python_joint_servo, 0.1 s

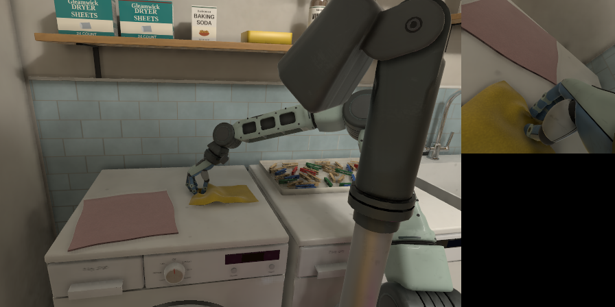R joints 11 40 63 93 -15 41 -36, 795 334 863, -5 -4 -100, 12 99 -5, 12, tips 13 25 104, 18 47 106, 4 52 105, -11 46 102, -24 48 92. Camera -96 398 1294, 93 -18 -31, -18 -98 3
arm.servo_j([0.201, 0.702, 1.100, 1.629, -0.255, 0.723, -0.635])
arm.gripper.move(0.012)
arm.move_thumb(0.013, 0.025, 0.104)
arm.move_index(0.018, 0.047, 0.106)
arm.move_middle(0.004, 0.052, 0.105)
arm.move_ring(-0.011, 0.046, 0.102)
arm.move_little(-0.024, 0.048, 0.092)

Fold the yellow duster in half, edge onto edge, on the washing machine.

arm.servo_j([0.206, 0.701, 1.103, 1.633, -0.253, 0.722, -0.637])
arm.gripper.move(0.003)
arm.move_thumb(0.013, 0.028, 0.104)
arm.move_index(0.018, 0.040, 0.105)
arm.move_middle(0.004, 0.047, 0.105)
arm.move_ring(-0.011, 0.040, 0.102)
arm.move_little(-0.023, 0.043, 0.092)
